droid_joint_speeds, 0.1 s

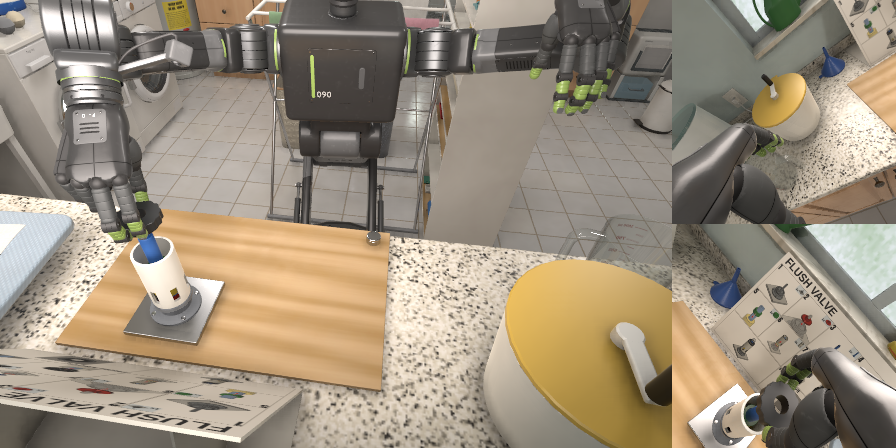R joints 112 40 -79 71 -98 78 -162, 645 -253 216, 0 0 -100, 98 22 0, 49, tips 15 13 125, 24 77 125, 6 77 125, -10 43 56, -22 42 51. L joints 123 64 -65 106 -91 106 -139, 430 319 306, 0 0 -100, -100 0 0, 96, tips 15 12 123, 21 -106 124, 4 -106 125, -13 -107 122, -28 -104 102. Torso joints 206. Camera 1012 11 555, -73 -1 -68, -3 100 1

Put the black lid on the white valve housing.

[-0.10, 0.05, -0.02, 0.08, -0.04, -0.10, 0.03, 0.64, 0.000, 0.000, 0.000, 0.000, 0.000, 0.000, 0.000, 0.000, 0.000, 0.000, 0.000, 0.000, 0.000, 0.000, 0.000, 0.00, 0.00, 0.00, 0.00, 0.00, 0.00, 0.00, 0.00, 0.000, 0.000, 0.000, 0.000, 0.000, 0.000, 0.000, 0.000, 0.000, 0.000, 0.000, 0.000, 0.000, 0.000, 0.000, 0.000]
